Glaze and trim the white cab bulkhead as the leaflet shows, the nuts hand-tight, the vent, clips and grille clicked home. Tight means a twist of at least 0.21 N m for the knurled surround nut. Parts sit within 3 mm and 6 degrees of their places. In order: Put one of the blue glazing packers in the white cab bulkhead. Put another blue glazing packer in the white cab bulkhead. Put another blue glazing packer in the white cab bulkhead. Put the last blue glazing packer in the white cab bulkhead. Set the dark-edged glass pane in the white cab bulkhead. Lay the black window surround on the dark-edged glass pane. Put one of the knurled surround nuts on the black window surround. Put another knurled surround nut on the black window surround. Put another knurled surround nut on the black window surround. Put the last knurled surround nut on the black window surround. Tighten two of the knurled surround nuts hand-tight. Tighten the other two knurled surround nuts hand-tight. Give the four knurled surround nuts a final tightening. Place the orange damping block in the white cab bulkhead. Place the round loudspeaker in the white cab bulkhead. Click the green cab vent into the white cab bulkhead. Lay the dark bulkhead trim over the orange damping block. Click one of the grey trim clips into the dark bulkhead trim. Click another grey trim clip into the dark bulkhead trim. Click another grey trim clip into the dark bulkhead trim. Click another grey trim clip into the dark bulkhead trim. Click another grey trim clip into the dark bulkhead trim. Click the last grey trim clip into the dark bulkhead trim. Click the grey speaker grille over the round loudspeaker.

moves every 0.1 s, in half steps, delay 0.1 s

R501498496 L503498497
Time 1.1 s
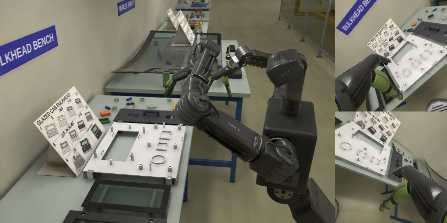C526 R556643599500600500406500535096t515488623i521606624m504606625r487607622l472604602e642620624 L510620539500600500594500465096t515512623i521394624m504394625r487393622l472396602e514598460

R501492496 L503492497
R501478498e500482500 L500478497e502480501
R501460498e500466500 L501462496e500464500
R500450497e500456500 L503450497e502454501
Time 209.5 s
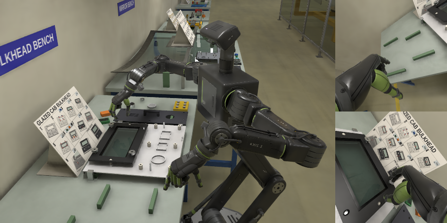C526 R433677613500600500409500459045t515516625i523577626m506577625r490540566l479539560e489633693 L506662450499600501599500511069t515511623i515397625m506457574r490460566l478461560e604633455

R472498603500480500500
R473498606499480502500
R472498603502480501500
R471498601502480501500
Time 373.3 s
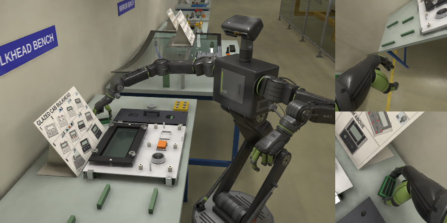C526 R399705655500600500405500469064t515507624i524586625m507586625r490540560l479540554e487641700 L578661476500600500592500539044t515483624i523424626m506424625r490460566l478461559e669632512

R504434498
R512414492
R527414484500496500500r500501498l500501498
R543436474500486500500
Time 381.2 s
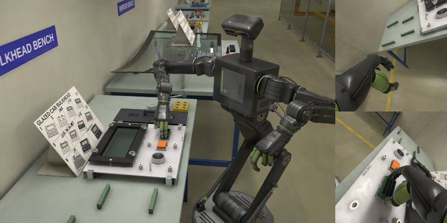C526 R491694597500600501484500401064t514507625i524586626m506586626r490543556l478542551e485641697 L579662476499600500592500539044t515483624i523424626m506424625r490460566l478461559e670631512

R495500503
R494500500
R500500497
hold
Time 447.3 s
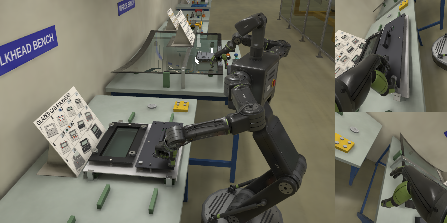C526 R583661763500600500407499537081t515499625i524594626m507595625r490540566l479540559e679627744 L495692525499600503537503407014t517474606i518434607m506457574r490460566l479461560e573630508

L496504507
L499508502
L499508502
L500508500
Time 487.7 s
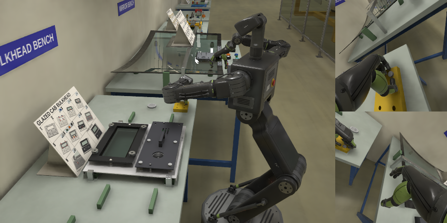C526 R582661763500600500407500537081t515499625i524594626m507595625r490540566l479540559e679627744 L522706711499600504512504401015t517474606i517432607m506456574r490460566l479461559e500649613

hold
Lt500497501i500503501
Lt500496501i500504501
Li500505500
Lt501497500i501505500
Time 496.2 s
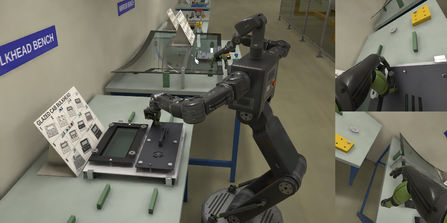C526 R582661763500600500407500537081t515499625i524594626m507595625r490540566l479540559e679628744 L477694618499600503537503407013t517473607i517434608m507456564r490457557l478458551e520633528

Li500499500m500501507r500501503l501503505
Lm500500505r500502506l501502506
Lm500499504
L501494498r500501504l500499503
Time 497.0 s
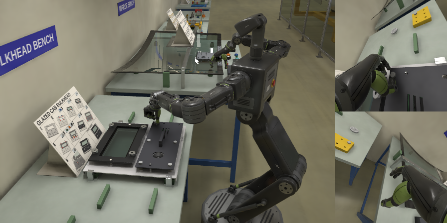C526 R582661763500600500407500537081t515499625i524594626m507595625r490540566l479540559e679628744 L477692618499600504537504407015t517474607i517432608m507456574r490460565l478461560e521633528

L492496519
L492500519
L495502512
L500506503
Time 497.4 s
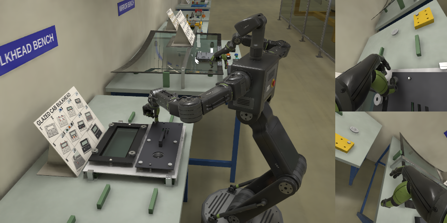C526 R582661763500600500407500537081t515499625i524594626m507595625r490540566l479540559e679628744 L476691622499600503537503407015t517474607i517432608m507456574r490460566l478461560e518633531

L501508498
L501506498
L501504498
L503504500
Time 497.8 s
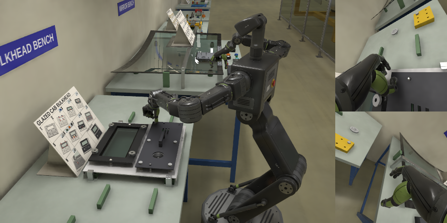C526 R582661763500600500407500537081t515499625i524594626m507595625r490540566l479540559e679628744 L475692622499600504537504407015t517474606i517432608m507456574r490460566l478461560e517634531

hold
hold
L501496498
L501490498
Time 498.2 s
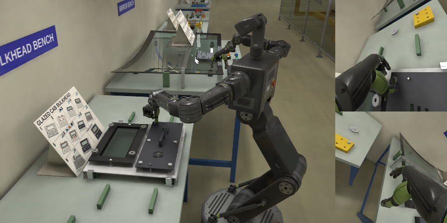C526 R583661763500600500407500537081t515499625i524594626m507595625r490540566l479540559e679628744 L476693622499600503537504407014t517473606i517432608m507456574r490460566l478461560e517634531

hold
L500496500
L500504500
L498510499
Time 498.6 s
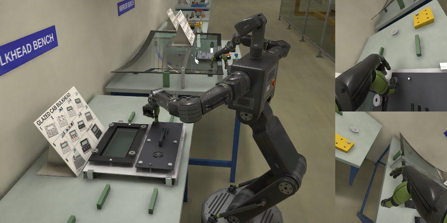C526 R582661763500600500407500537081t515499625i524594626m507595625r490540566l479540559e679628744 L476692622499600504537504407015t517474607i517432608m507456574r490460566l478461560e517633531

L500510497
L501508498e497492500
L501508498e499494502
hold
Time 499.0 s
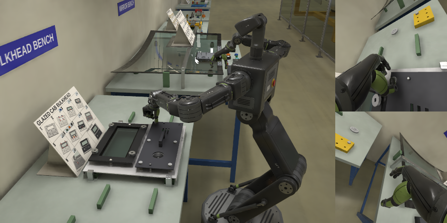C526 R583661763500600500407500537081t515499625i524594626m507595625r490540566l479540559e679627744 L476693622499600504537504407014t517473606i517432608m507456574r490460566l478461560e517633531

hold
hold
L501496498
L503484503t500501502
L509476521
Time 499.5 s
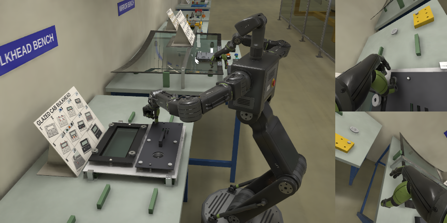C526 R582661763500600500407500537081t515499625i524594626m507595625r490540566l479540559e679627744 L476692622499600503537503407015t517474606i517432608m507456574r490460566l478461560e517633531

L519474545t501500500
L531482571500504500500t500500499
L540492592499510502500
L540496603499512502500
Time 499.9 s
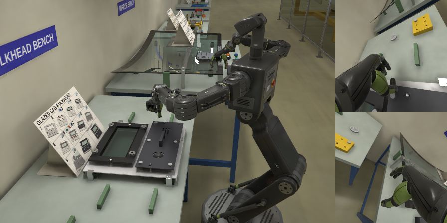C526 R583661763500600500407500537081t515499625i524594626m507595625r490540566l479540559e679627744 L481688634499600503535503406015t517474607i517432608m507456574r490460566l478461560e512633536

L539498605500510500500e447506583
L538498604502508501500e452502590
L537496601502508501500
L540496600500508500500
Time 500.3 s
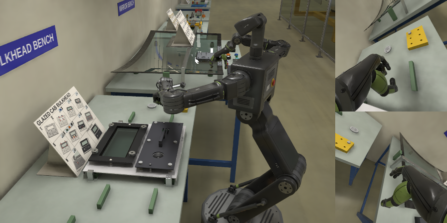C526 R582662763500600500407500537081t515499625i524594626m507595625r490540566l479540559e679627744 L489688657499600503528503404015t517474606i517432608m507456574r490460566l478461560e501634554

L540496598502508501500
L542500599502510501500
L540500598502508501500e486506599
L540498598502508501500e492498601
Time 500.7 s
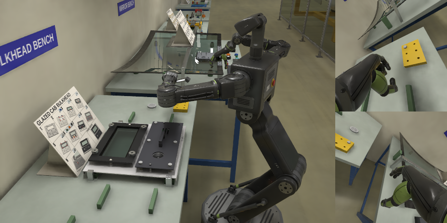C526 R582661763500600500407500537081t515499625i524594626m507595625r490540566l479540559e679627744 L498688680499600503521503402015t517474606i517432608m507456574r490460566l478461560e494637576

L542496599500510500500
L542500602500510500500
L539504599503510500500
L533534578
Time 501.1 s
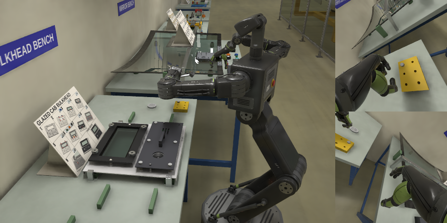C526 R583661763500600500407500537081t515499625i524594626m507595625r490540566l479540559e679628744 L507689702499600502514502401015t517474606i517432608m507456574r490460566l478461560e494637599

L524558558502504501500
L513560527e515528534
L503546505
L500524494
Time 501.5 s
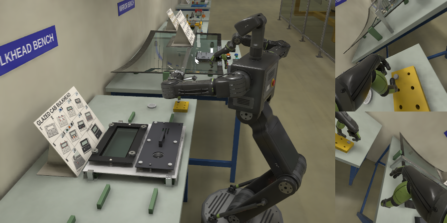C526 R582661764500600500407500537081t515499625i524594626m507595625r490540566l479540559e679628744 L511700713499600502512503401015t517474606i517432608m507456574r490460566l478461560e498643613

hold
hold
hold
hold
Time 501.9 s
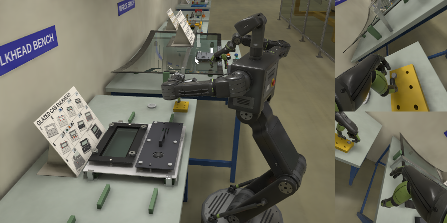C526 R582661763500600500407500537081t515499625i524594626m507595625r490540566l479540559e679627744 L511702713499600503512503401015t517474606i517432608m507456574r490460566l478461560e499644613

hold
L500498497
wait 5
L501498496
hold
hold
hold
L501500498
L503504497
L505508497501498498500
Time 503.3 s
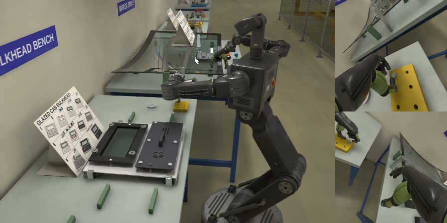C526 R582661763500600500407500537081t515499625i524594626m507595625r490540566l479540559e679627744 L511702713499600503512503401015t517474606i517432608m507456574r490460566l478461560e499645613

L505510497
L503508497
L501508498
L501508498
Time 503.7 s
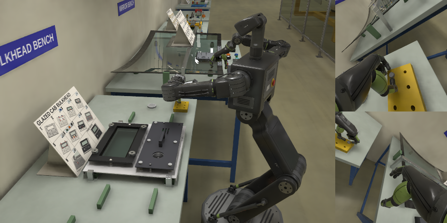C526 R582661763500600500407500537081t515499625i524594626m507595625r490540566l479540559e679627744 L512704713500600503513503401015t517474606i517432608m507456574r490460566l478461560e499646613

L500508497
L501506496
L503504497
L503504497
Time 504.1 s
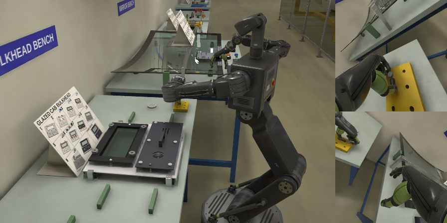C526 R582661763500600500407500537081t515499625i524594626m507595625r490540566l479540559e679627744 L512706713500600503513503401015t517474606i517432608m507456574r490460566l478461560e499647613

hold
L500498497t501500501
Li500501500
hold
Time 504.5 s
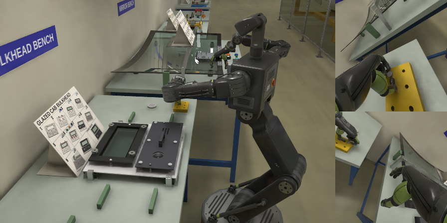C526 R582661763500600500407500537081t515499625i524594626m507595625r490540566l479540559e679627744 L512706713500600503512503401015t517474606i517432608m507456574r490460566l478461560e499648613

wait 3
Lt500495500i500505500
hold
Li500505500
L501500498i500505500
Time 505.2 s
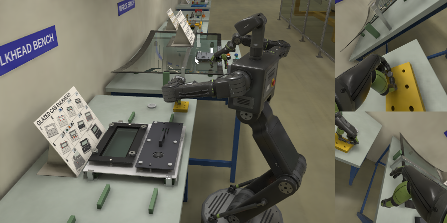C526 R582661763500600500407500537081t515499625i524594626m507595625r490540566l479540559e679627744 L512706713500600503513503401008t517470606i518437608m507456574r490460566l478461560e499647613

Lt500499500i500505500
Li500499500
Li500501499l501500499
Lt501498498i501503498m500500497r500500497l501499498
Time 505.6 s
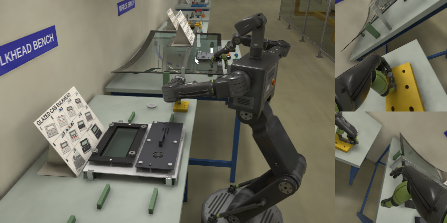C526 R582661763500600500407500537081t515499625i524594626m507595625r490540566l479540559e679627744 L512706713500600504513504401006t517469606i518439608m507456574r490460566l478461560e499648613

Lt501496498i501506497l501500497
Lm500500497r500500497l501500497
Lt500495499i501507498m500500497r500500497
Lm500500497r500500497l500500498
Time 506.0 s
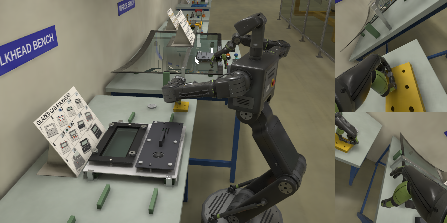C526 R582661763500600500407500537081t515499625i524594626m507595625r490540566l479540559e679627744 L512707713500600503513503401005t518468606i518439607m507456571r490460563l479461557e499648613

Lt500496498m500500497r500500497l500500498
L501496496i501507497m500500497r500500497l500500498
L501492496
L500486497m500500497r500499497l500499498
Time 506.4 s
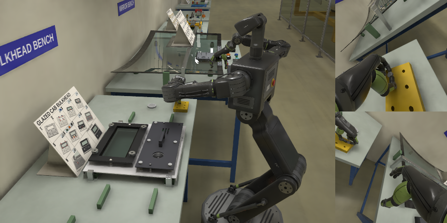C526 R582662763500600500407500537081t515499625i524594626m507595625r490540566l479540559e679627744 L512706713500600503513503401005t518468606i518439608m507456567r491460559l479461554e499647613

L500484497
hold
Lm500499498r499499499l500499499
hold
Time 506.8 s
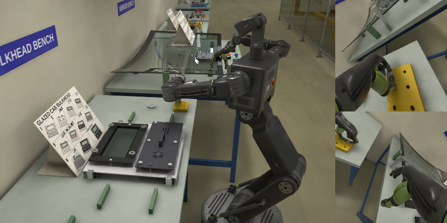C526 R582661763500600500407500537081t515499625i524594626m507595625r490540566l479540559e679627744 L512704713500600503513503401005t518468606i518439608m507456564r491459557l479460552e499646613

hold
L501492498r500498499l500499499
L501486498
L501480496
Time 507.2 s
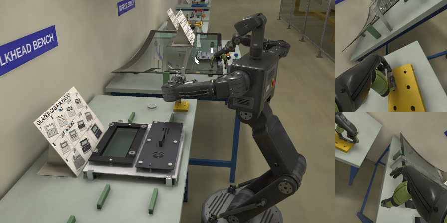C526 R582661763500600500407500537081t515499625i524594626m507595625r490540566l479540559e679627744 L512704713500600503513503401006t518468606i518439608m507455563r490457556l478458551e499646613

L501474496
L500458494
L500444487
L499434467500502500500
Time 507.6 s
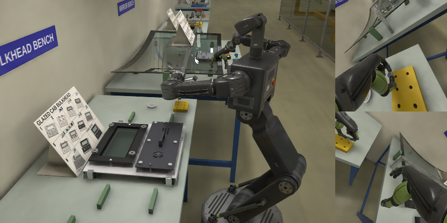C526 R582661763500600500407500537081t515499625i524594626m507595625r490540566l479540559e679627744 L512697712500600504513504401006t518468606i518439608m507455563r490457556l478458551e498644612

L500432445500504500500
L498456419500510500500e480470425
L498480401500518500500
L499494394498520499500
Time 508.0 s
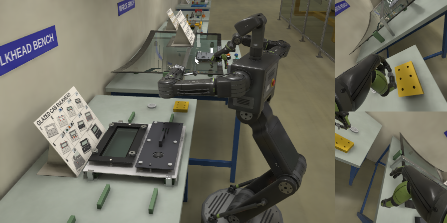C526 R583662763500600500407500537081t515499625i524594626m507595625r490540566l479540559e679627744 L512686699499600504507504400006t518468606i518439608m507455563r490457556l478458551e495637601

L502498393498518499500
L501500395498518499500
L499500394500518500500
L499500391500516500500e522494392
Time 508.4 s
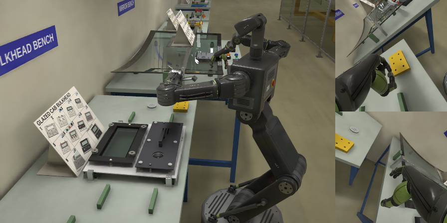C526 R582661763500600500407500537081t515499625i524594626m507595625r490540566l479540559e679628744 L511685676500600504493504400006t518468606i518439608m507455563r490457556l478458551e494636579

L499500391498516499500e529492396
L499502394498516499500e536494399
L500504392498518499500e545494399
L501502395498518499500
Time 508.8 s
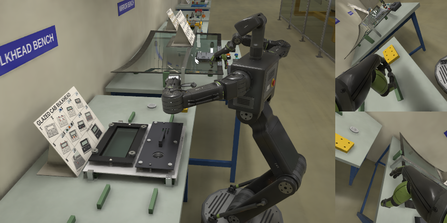C526 R582661763500600500407500537081t515499625i524594626m507595625r490540566l479540559e679627744 L511685653500600504482504402006t518468606i518439608m507455563r490457556l478458551e500635555

L501498395498516499500
L500498392498516499500
L501498395498516499500
L501500401498516499500
